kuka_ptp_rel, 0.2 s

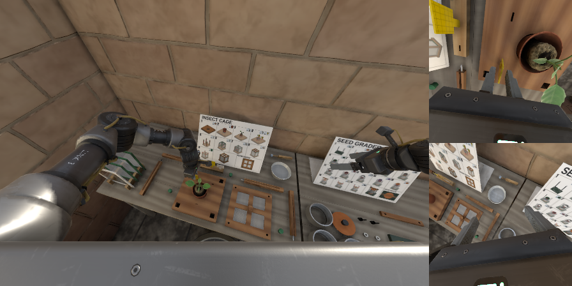R joints 12 104 -34 124 -35 -2 93, 406 -494 358, 45 21 -87, 42 -91 0, 100. L joints 73 11 -116 82 -59 -13 56, 476 111 91, 0 0 -100, -96 27 0, 23. Torso joints 939. Base. Head 0 52. Camera 126 0 828, 62 0 -79, 0 -100 0

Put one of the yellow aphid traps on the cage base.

R: PTP_REL {A1 0.00, A2 -0.01, A3 -0.03, A4 -0.05, A5 0.02, A6 0.03, A7 -0.04}
L: PTP_REL {A1 0.08, A2 0.02, A3 0.03, A4 0.08, A5 -0.08, A6 0.04, A7 0.05}
L: GRIP(26.8)
